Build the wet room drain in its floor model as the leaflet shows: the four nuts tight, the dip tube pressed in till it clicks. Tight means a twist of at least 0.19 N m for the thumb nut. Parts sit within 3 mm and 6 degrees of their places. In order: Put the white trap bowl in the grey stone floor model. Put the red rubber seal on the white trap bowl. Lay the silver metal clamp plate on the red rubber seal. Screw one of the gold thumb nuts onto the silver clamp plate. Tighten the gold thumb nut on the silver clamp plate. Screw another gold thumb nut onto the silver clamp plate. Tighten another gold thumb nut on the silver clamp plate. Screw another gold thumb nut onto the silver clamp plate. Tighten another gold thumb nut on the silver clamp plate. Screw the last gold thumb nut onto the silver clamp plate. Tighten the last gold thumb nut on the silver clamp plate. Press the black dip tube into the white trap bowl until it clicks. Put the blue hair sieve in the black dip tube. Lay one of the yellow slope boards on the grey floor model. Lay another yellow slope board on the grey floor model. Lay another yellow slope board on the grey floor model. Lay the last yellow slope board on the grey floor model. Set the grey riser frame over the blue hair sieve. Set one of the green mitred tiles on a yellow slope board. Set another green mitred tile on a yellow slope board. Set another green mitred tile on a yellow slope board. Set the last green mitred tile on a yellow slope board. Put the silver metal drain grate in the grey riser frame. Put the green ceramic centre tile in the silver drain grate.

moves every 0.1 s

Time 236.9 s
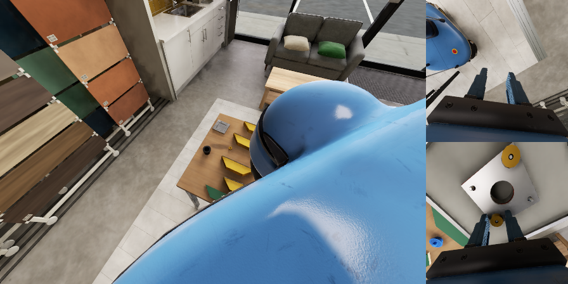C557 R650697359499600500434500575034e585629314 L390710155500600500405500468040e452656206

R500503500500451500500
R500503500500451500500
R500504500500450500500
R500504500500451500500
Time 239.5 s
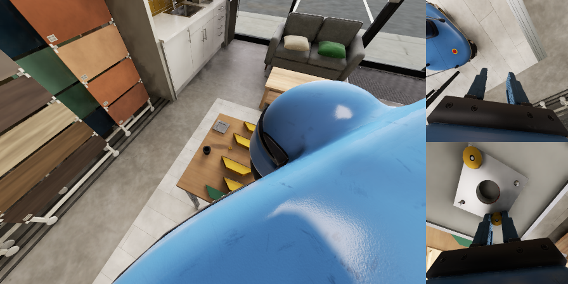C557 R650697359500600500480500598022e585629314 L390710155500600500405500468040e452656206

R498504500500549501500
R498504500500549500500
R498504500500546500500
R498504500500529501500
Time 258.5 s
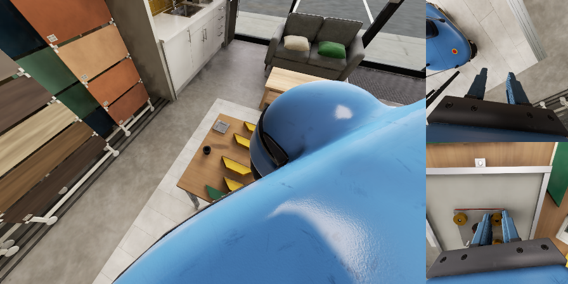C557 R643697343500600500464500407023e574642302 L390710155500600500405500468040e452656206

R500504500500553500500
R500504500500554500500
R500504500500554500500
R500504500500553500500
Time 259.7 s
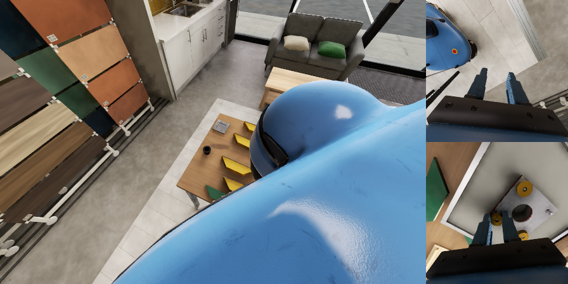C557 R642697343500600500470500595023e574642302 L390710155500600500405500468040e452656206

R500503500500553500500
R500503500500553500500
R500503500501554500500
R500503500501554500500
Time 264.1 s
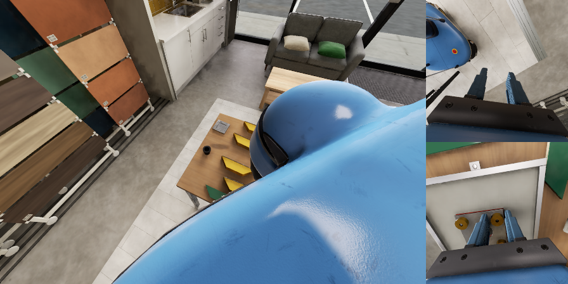C557 R643697343500600500470500404033e574642302 L390710155500600500405500468040e452656206

R500503500500447500500
R500504500500450500500
R500504500500469500500
R500504500500490500500
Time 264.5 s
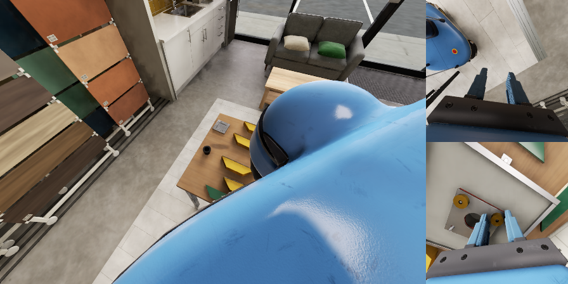C557 R643697343500600500528500404033e574642302 L390710155500600500405500468040e452656206

hold
R500504500500500500466
hold
hold
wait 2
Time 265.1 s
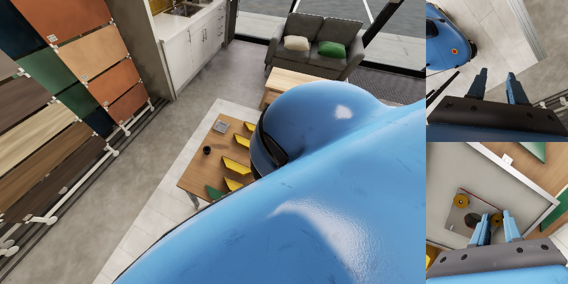C557 R643697343500600500528500404023e574642302 L390710155500600500405500468040e452656206

hold
hold
hold
R500503500500523500500
R500503500500546500500
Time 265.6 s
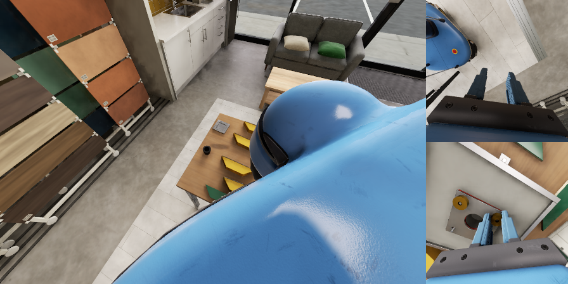C557 R643697343500600500523500403022e574642302 L390710155500600500405500468040e452656206

R500504500500553500500
R500504500500553500500
R500504500500553500500
R500504500500553500500
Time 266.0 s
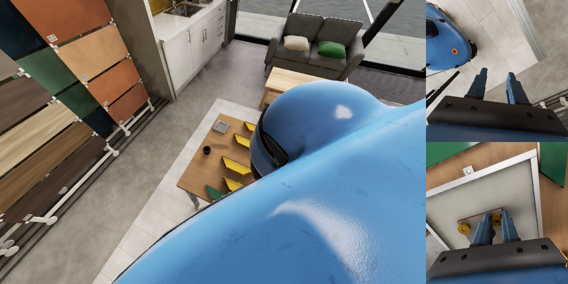C557 R643697343500600500437500422022e574642302 L390710155500600500405500468040e452656206

R500504501500554500500
R500504501500554500500
R500504501500553500500
R500504501500553500500
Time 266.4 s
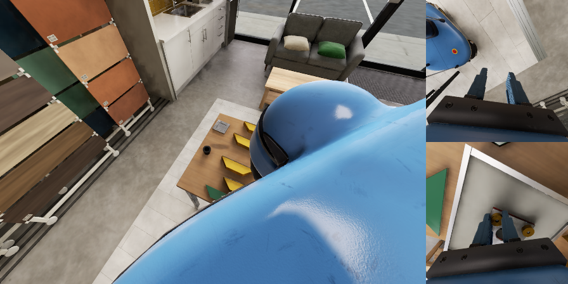C557 R642697343500600500400500493022e574642302 L390710155500600500405500468040e452656206

R500504501500553500500
R500504501500553500500
R500504501500554500500
R500504501500554499500
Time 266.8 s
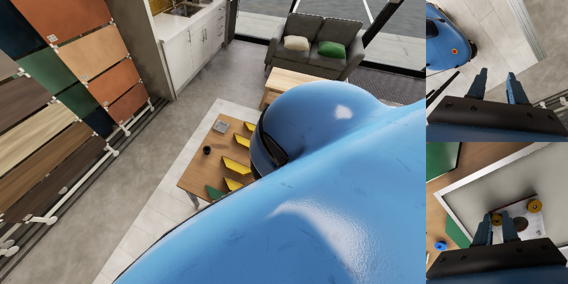C557 R642697343500600500427500569022e574642302 L390710155500600500405500468040e452656206

R500504500500553499500
R500504500500553500500
R500504500500553500500
R500504501500554500500
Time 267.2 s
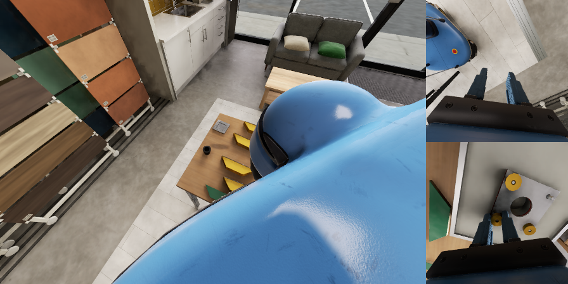C557 R642697343500600500500500600022e574642302 L390710155500600500405500468040e452656206

R500504500501554500500
R500504500501553500500
R500504500500553500500
R500504500500553500500
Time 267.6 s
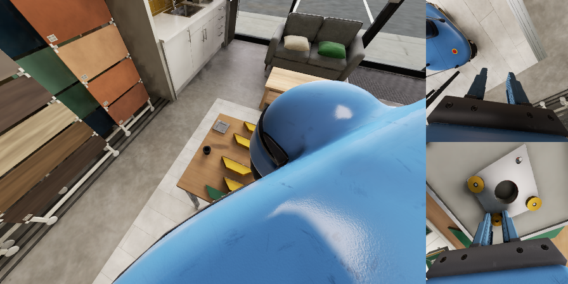C557 R642697343500600500574500568022e574642302 L390710155500600500405500468040e452656206

R500504500500554500500
R500503500500554500500
R500503500500553500500
R500503500500553500500
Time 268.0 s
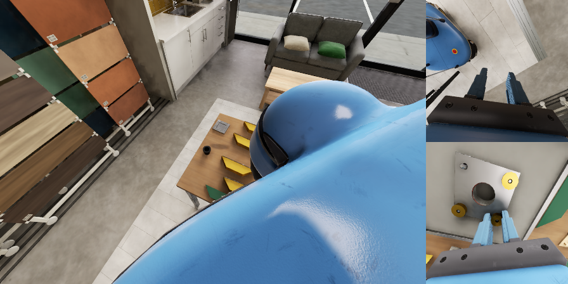C557 R642697343500600500600500502022e574642302 L390710155500600500405500468040e452656206

R500503500500553500500
R500503500500550500515
R500503500500531499512
R500503500500511499500
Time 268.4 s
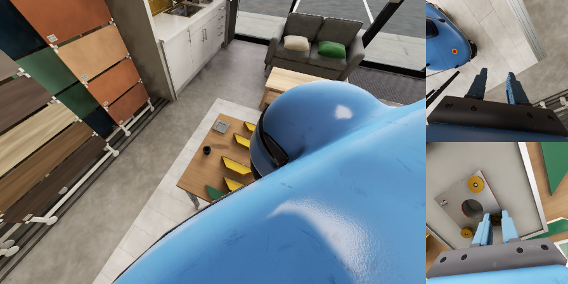C557 R642697343501600500573500432022e574642302 L390710155500600500405500468040e452656206

hold
hold
hold
R500504500500496500500
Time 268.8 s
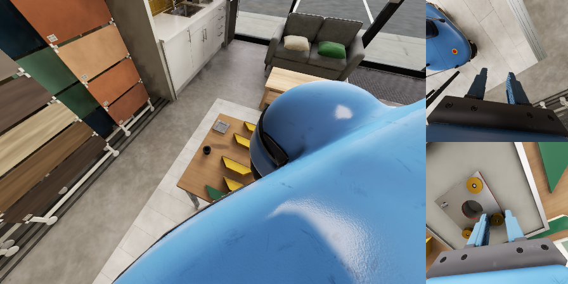C557 R643697343501600500572499430034e574642302 L390710155500600500405500468040e452656206

R500504500500477500500
R500504500500457500500
R500504500500448500500
R500504500500446500500
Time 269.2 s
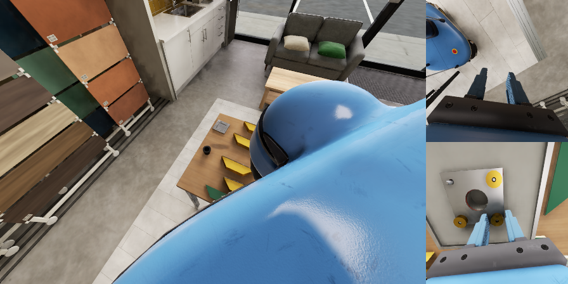C557 R643697343501600501598499478034e574642302 L390710155500600500405500468040e452656206

R500504500499447500500
R500504500499447500500
R500503500500447500500
R500503500500447500500
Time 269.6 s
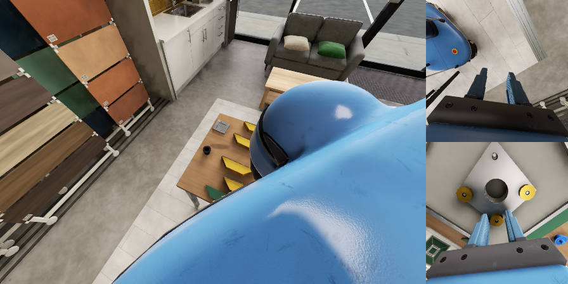C557 R643697343501600501582499557034e574642302 L390710155500600500405500468040e452656206

R500504500500446500500
R500504500500446500500
R500504500499447500500
R500504500499447500500
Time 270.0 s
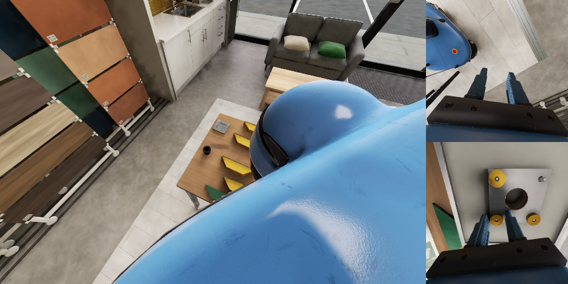C557 R642697343500600500514500599034e574642302 L390710155500600500405500468040e452656206

R500504500500447500500
R500503500500447500500
R500503499499447500500
R500504499499446500500
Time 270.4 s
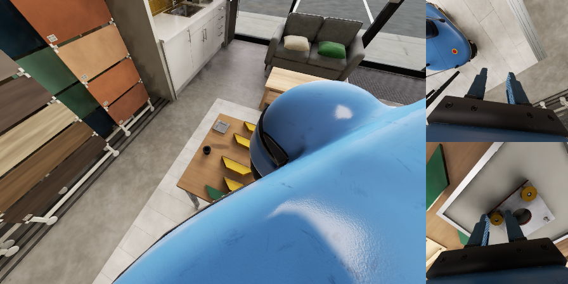C557 R642697343500600500438500578034e574642302 L390710155500600500405500468040e452656206

R500504500500446500500
R500504500500447500500
R500504500500447500500
R500504500500447500500
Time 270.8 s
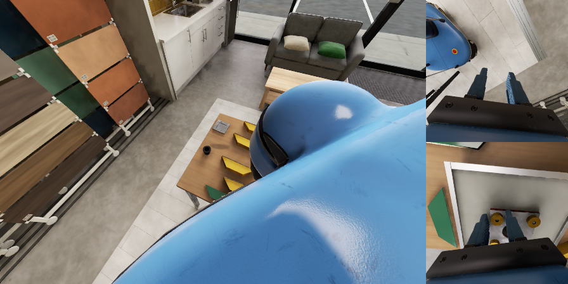C557 R642697343500600500400500507034e574642302 L390710155500600500405500468040e452656206

R500503500500446500500
R500503500499447500500
R500504500499447500500
R500504500500447500500
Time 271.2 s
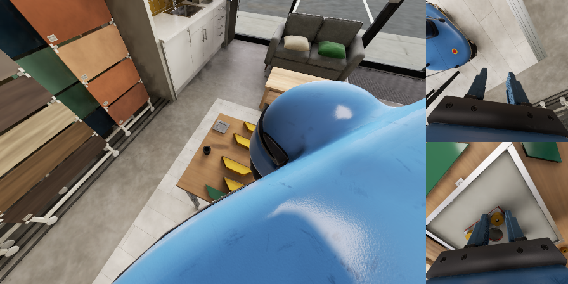C557 R643697343500600499420500439034e574642302 L390710155500600500405500468040e452656206

R500504500500447500500
R500504500500446500500
R500504500500446500500
R500504500500451500500
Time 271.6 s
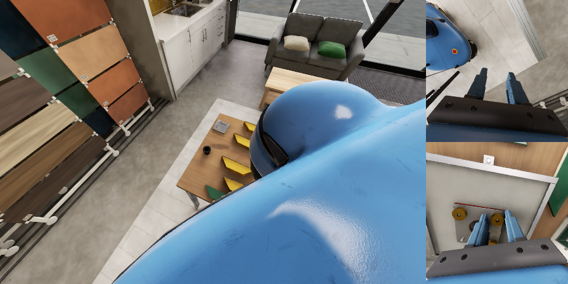C557 R643697343500600500501500400034e574642302 L390710155500600500405500468040e452656206

R499504500500470500500
hold
hold
R500503500500500500466
hold
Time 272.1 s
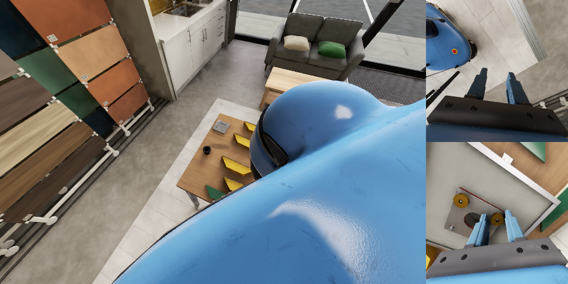C557 R642697343500600500528500404034e574642302 L390710155500600500405500468040e452656206

hold
hold
hold
hold
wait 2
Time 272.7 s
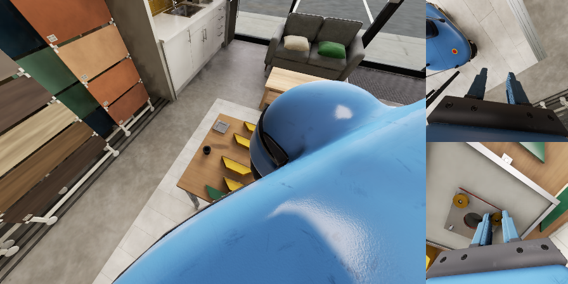C557 R642697343500600500528499404024e574642302 L390710155500600500405500468040e452656206

R500504500501523500500
R500504500501546500500
R500504500500552500500
R500504500500553500500
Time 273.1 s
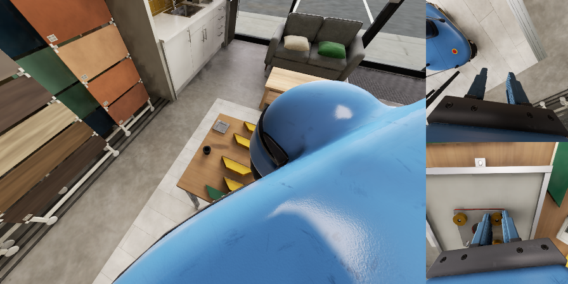C557 R642697343501600500473500404024e574642302 L390710155500600500405500468040e452656206

R500504500500553500500
R500504500500553500500
R500504500500554500500
R500504500500554500500
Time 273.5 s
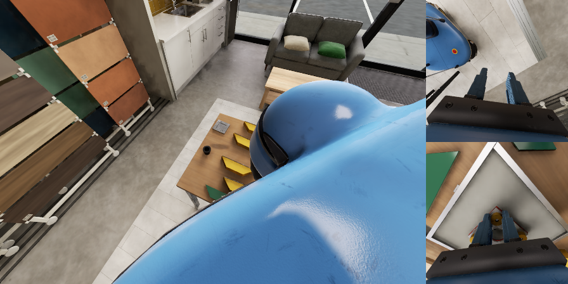C557 R642697343500600499407500463024e574642302 L390710155500600500405500468040e452656206

R500504500500553500500
R500504500501553500500
R500504500501554500500
R500504500500554500500
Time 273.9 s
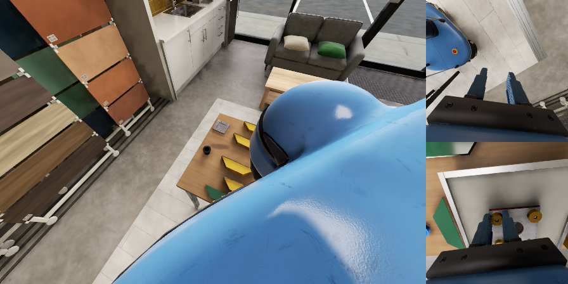C557 R642697343500600500406500534024e574642302 L390710155500600500405500468040e452656206

R500504500500553500500
R500504500500553500500
R500504500500553500500
R500504500500554500500
